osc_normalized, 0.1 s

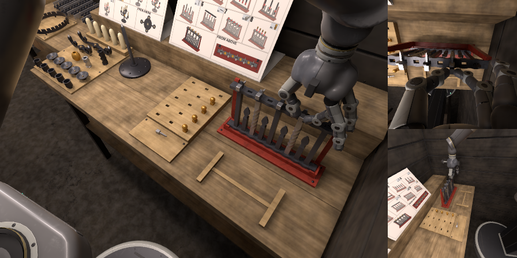R 610 -332 230, 7 1 -100, -20 -98 -2, 7, tips 0 -18 175, 30 96 176, 0 13 178, -30 95 177. Base. Camera 170 -303 668, 52 33 -79, 47 -88 -6

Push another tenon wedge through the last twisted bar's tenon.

[0.018, -0.003, -0.002, 0.000, 0.000, 0.000, 1.00, 0.000, 0.000, 0.000, 0.000, 0.000, 0.000, 0.000, 0.000, 0.000, 0.000, 0.000, 0.000, 0.000, 0.000, 0.000]
